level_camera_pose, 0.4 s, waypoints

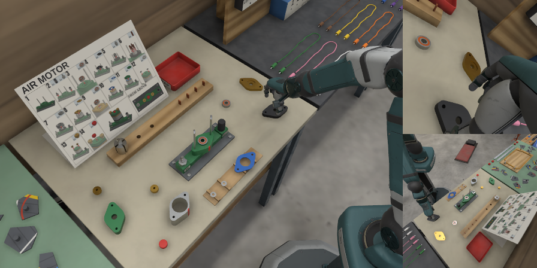R 245 900 766, 0 100 2, -34 -2 94, 46, tips 15 5 125, 15 89 125, 6 44 74. Base. Camera 964, 0 82 58, 100 0 0
R561725441500600502466498594046t500500500i500500500m500500500 B500500500

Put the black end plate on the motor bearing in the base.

R566732444500600503469497595047
